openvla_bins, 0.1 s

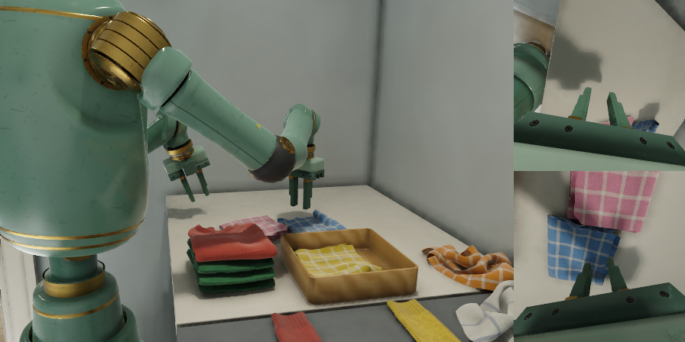R 112 81 1195, 1 97 25, -76 -16 64, 29. L -158 62 1263, 29 86 41, 90 -39 20, 30. Base. Camera 1222, 1 -97 -24

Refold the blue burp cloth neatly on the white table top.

125 129 129 127 138 133 67 128 128 128 128 128 128 70 128 128 128
